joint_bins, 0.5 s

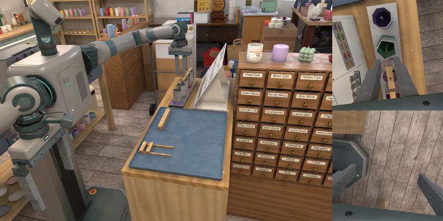R joints 104 94 -72 135 -66 113 -134, 305 -471 239, 0 0 -100, 0 -100 0, 128. L joints 81 75 -67 107 92 -104 -66, 508 501 160, 1 0 -100, -99 13 -1, 27. Torso joints 688. Camera 703 -872 715, -18 85 -50, 98 18 -6

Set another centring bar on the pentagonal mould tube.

129 128 129 128 129 129 128 255 128 96 121 171 133 134 205 54 126
